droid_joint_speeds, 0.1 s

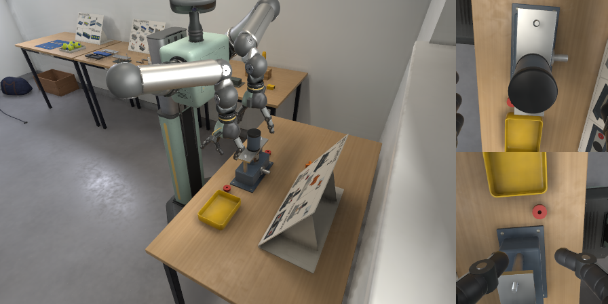R joints 140 62 -127 132 -82 22 -26, 392 -313 1003, 0 1 -100, -100 0 0, 42, tips 0 -31 144, 23 102 129, 0 29 146, -23 102 129. L joints 131 -14 -106 85 -66 41 12, 422 -164 1056, 0 0 -100, 100 0 0, 126, tips 0 75 145, 23 -74 147, 0 -74 147, -23 -74 147. Torso joints 689. Base. Camera 820 -1002 1625, -42 68 -60, 86 51 -3

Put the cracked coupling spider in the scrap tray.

[0.00, 0.00, 0.00, 0.00, 0.00, 0.00, 0.00, 0.67, 0.000, 0.000, 0.000, 0.000, 0.000, 0.000, 0.000, 0.000, 0.000, 0.000, 0.000, 0.000, -0.17, -0.01, -0.05, 0.08, 0.07, -0.20, 0.08, 0.09, 0.000, -0.036, 0.000, 0.000, 0.034, 0.002, 0.000, 0.034, 0.000, 0.000, 0.034, 0.002, 0.000, 0.000, 0.000, 0.00]
